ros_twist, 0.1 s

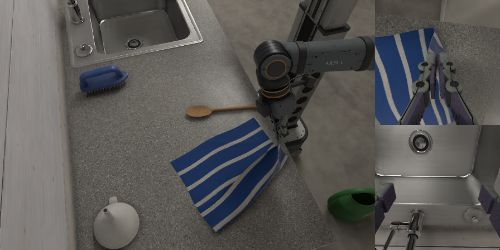R 641 -216 160, 0 0 -100, 0 100 0, 106. L 352 509 120, -22 30 -93, -12 93 33, 2. Camera 691 818 765, -15 -53 -84, -96 28 0

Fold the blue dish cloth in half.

right_twist: {linear: {x: 0.000, y: 0.000, z: 0.000}, angular: {x: 0.00, y: 0.00, z: 0.00}}
right_gripper: {position: 0.106}
left_twist: {linear: {x: 0.002, y: -0.112, z: -0.051}, angular: {x: 0.12, y: -0.25, z: 0.09}}
left_gripper: {position: 0.000}
